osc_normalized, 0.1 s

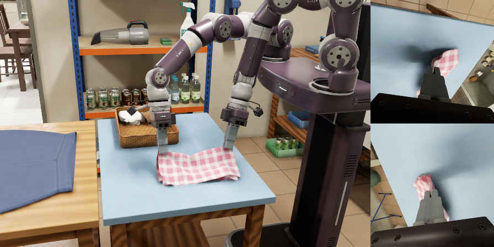R 566 105 881, -2 34 -94, 1 -94 -34, 2. L 346 106 878, 29 28 -92, -1 96 29, 2. Base. Camera 756 1064 1398, -24 -89 -40, -97 25 3

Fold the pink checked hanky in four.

[-0.001, -0.106, -0.087, 0.040, -0.001, 0.003, 1.00, 0.000, -0.107, -0.088, 0.000, 0.000, 0.000, 1.00, 0.000, 0.000, 0.000]
